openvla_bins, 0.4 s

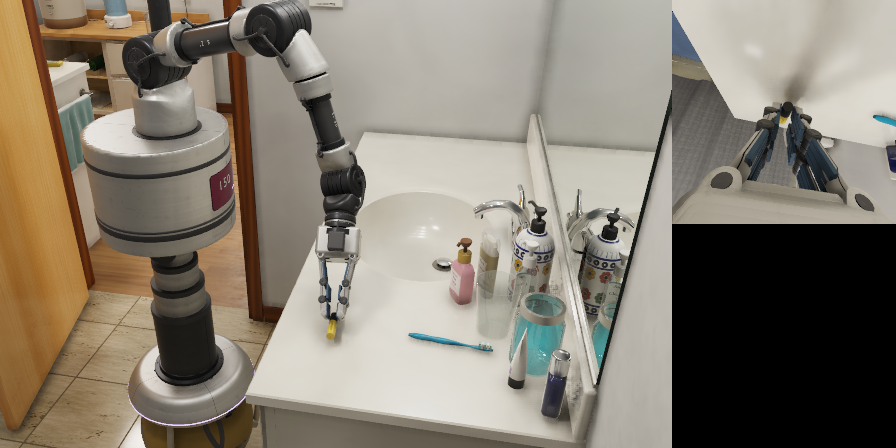R -5 162 1236, -8 96 -28, 99 4 -12, 16. Camera 1660, 0 -88 -48

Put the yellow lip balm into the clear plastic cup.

149 102 113 144 167 115 19
